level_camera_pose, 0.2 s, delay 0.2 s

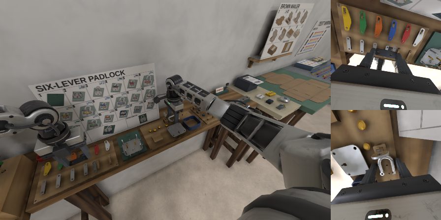R 40 469 498, 0 100 0, -47 0 88, 55. L -313 416 230, 0 100 0, 88 0 47, 57. Base. Camera 488, 0 64 77, 100 0 0
R510617375500600500453500588055 L422604307500600500588500547057 B500500500

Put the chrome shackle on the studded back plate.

R510617375499600500453500588039 L422604307500600500588500547052
